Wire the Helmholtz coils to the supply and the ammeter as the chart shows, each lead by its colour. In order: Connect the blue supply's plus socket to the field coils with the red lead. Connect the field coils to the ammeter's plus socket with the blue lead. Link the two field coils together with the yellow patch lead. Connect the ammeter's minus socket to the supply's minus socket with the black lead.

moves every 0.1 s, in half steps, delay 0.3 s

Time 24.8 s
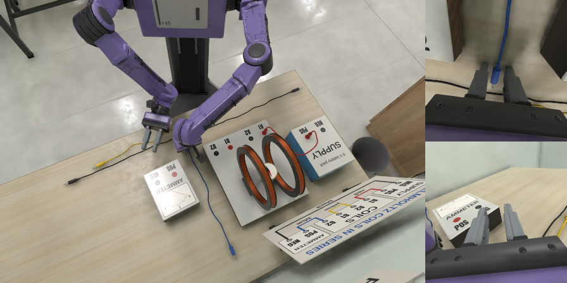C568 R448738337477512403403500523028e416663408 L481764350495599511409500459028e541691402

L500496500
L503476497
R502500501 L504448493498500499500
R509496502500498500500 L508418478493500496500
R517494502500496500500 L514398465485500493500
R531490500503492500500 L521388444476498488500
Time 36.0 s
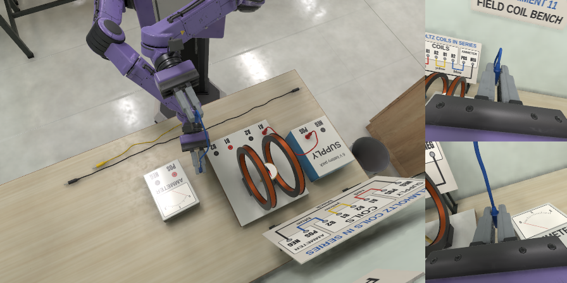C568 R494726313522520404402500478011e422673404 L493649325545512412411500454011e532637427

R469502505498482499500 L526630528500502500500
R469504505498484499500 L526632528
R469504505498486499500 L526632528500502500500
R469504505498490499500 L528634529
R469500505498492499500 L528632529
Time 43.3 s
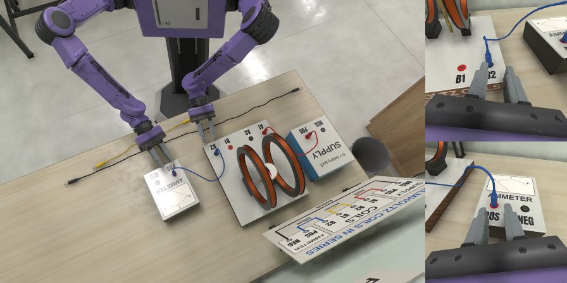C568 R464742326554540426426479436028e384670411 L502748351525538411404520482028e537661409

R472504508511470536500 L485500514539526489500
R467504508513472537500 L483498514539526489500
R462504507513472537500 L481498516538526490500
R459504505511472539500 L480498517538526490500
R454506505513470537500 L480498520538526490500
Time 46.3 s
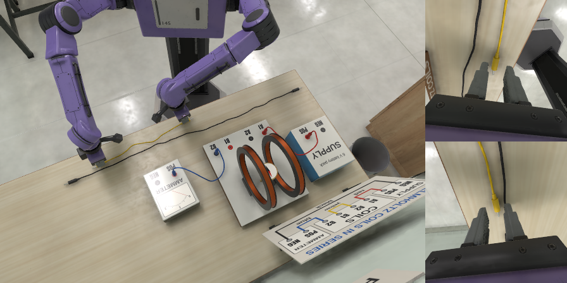C568 R401753333488599494550501413028e391664411 L477753377512599507450500587028e539663408

R499514504 L503516500
R496528507500498497500 L504530501497500503500
R495542509 L507544501
R492544506 L507546501
R493536505e490518497 L504540501
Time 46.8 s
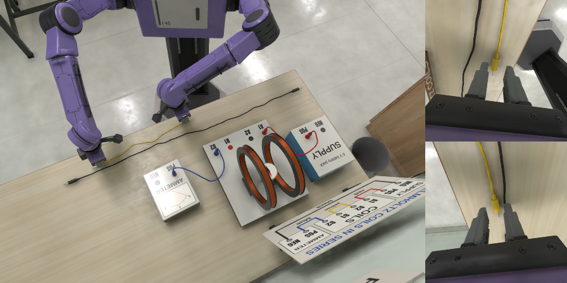C568 R401754333488599494550501413028e392665410 L477754377512599507450500586028e539663408

R493524505 L502528501
R493514508 L500516500
R495510509 L500510500
R495510506 L502510501
R496512505 L503512503
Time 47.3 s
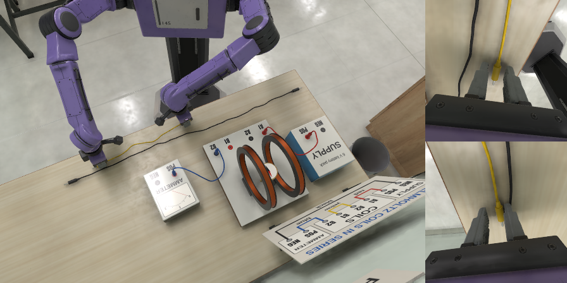C568 R400762334489599494551500414028e390668410 L478762377510599506450500586028e539667406

R497512500 L503510503
hold
hold
hold
R500504500500500500472 L498502499500500500472
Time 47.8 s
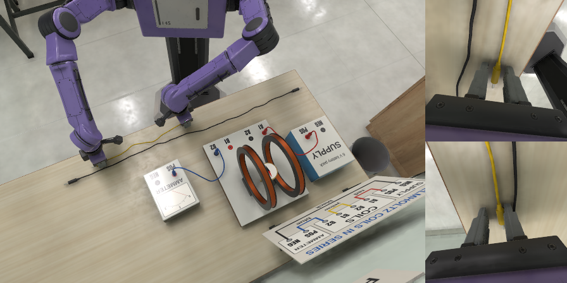C568 R399764335489599494551500414028e389668410 L478764378510599506450500586028e539669406

hold
hold
hold
R500500500 L500498497
R502476501 L498476496
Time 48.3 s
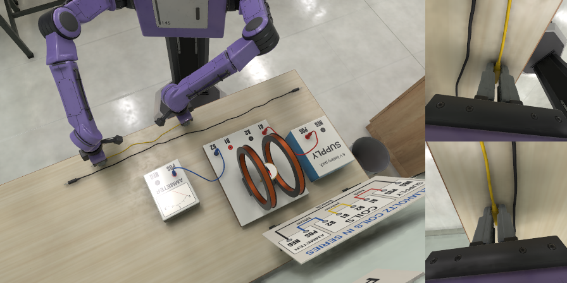C568 R399764335489599493551500414011e389669410 L478764378510599506450500586011e539669406

R509450502500502497500 L500450494
R526424507498506490500 L511426491490494502500e523450522
R549416513498512480500 L527418487482488506500e545440531
R569432517496518470500 L545432478472482511500
R582452518497522463500 L557452473467476514500
R589472516495524459500e472488521 L564474468463474516500
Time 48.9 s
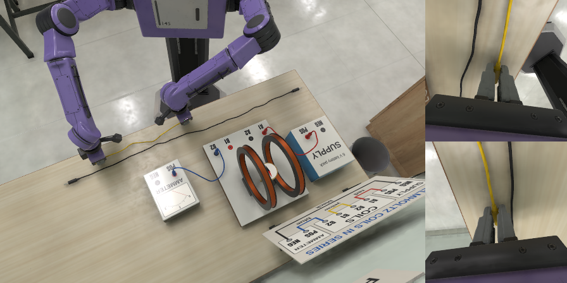C568 R400758335491599493550499413011e389665412 L478758377510599505449501586011e540665407

R589480513497526458500e470496516 L567484468461474514500
R592486516495526456500e471500515 L567490471460474513500
R593488517495526456500e473500513 L569490472461474514500
R599488519495526456500e475500513 L572492475460474516500
R605486519495526456500 L576490476460474516500
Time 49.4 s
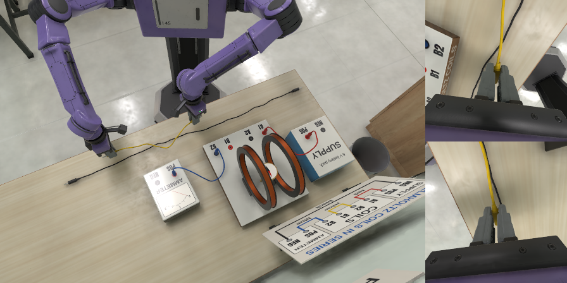C568 R416748338513599490535486407011e384659416 L489748371502599483436514575011e555656414

R612486520495526456500 L578490477460474516500
R618486522495526456500 L579488478460474516500
R625486526494526458500 L581488480460474516500
R633486530494526458500 L581488482461474514500
R641484529494526458500 L581488485461474514500
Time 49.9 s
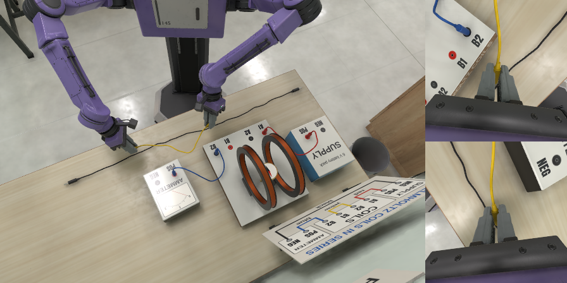C568 R436745341539590482511476404011e380659419 L504746366497590457421525557011e570653423

R644484529495526456500 L581486485460474516500
R644484529495526456500 L577486487460474516500
R644482529494526455500 L570484486459474515500
R641482529492526457500 L561484487459472515500
R638484529492526457500e556520469 L553484487459472515500
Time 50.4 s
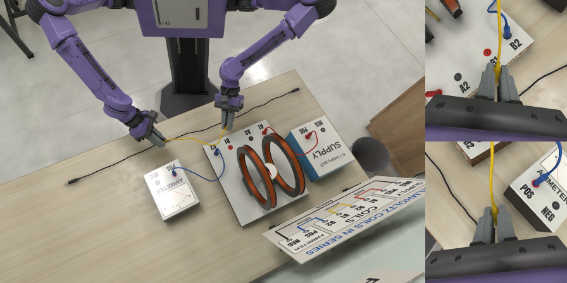C568 R463742346559575470486472405011e384658417 L521744362498575434410528534011e584657432

R633488532494526458500e563526467 L544484488460474516500
R629490534495526456500e570534465 L536482489460474516500
R621488530495526456500e570542465 L530480489460474516500
R614486524495526456500e571550466 L526478491459474515500
R603482509492526457500e569558469 L526476491459474515500
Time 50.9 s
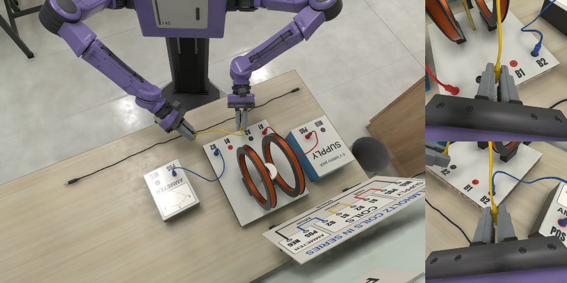C568 R492739352571554455461477411011e394661412 L533741359505554416403523509011e593665437

R592478492492526457500 L528474489459474515500
R576478470492526457500 L530476489461474514500
R562482456495524459500 L529484491463474513500
R545510457496520468500 L522510493470480511500
R530536468495514478500 L514538496478486507500
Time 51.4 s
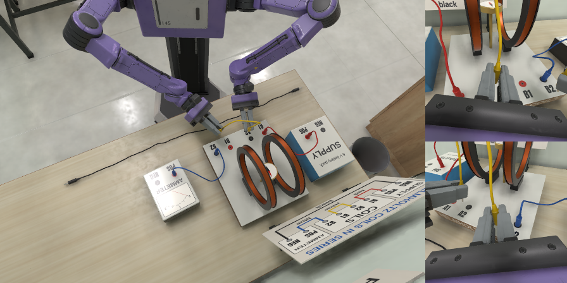C568 R514736355574530440440488421011e408670405 L539736357517530406402512486011e592669434

R517554483 L507554498
R508554494 L503554500
R503538497 L500538500
R500520500
hold
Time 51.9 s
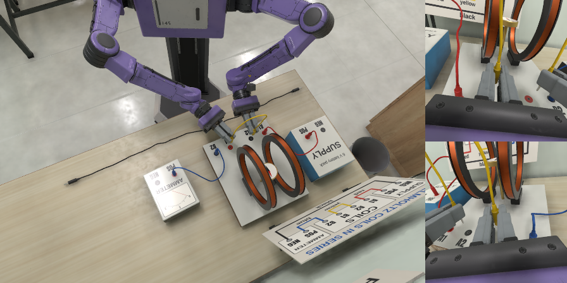C568 R523738348570513430429500429011e416685402 L544739356528513405404500472011e586673425

hold
hold
hold
R500504500 L500502503
R500510500 L500506506
R500514500 L500510506
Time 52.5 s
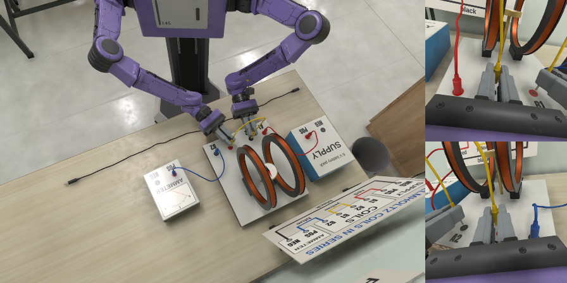C568 R524743347570512430429500429011e417689402 L544744356528512405404500472011e584676422

R501516498 L502512504
R501514498 L502514501
R500514500 L502514501
R499514502 L500514500
R499516502 L500516500
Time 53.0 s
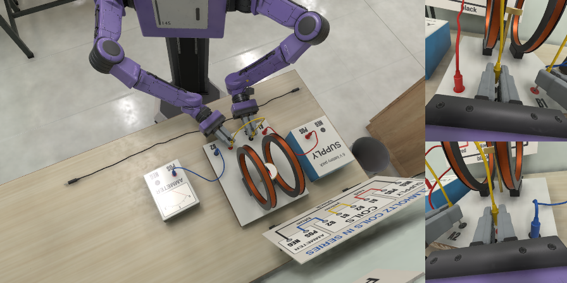C568 R524745347570512430429500429011e418691402 L544745356528512405404500472011e583676421

R500516500 L502520501
R500518500 L503520503
R500520500 L504520501
R500518500 L503518500
R500520500 L503518500
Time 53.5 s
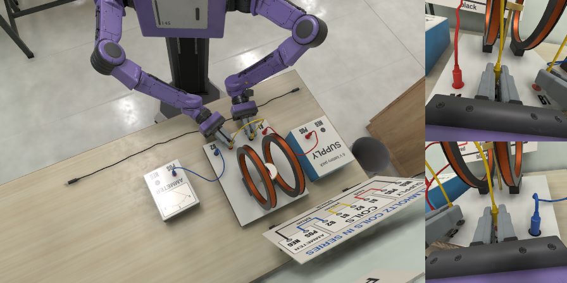C568 R524748347570512430429500429011e418693402 L544748356528511405404500472011e582678420

R500524500 L503522500
R500526500 L503526500
R500528500 L503526500
R500526500 L503526500
R501504496502500501500 L503504497502500501500
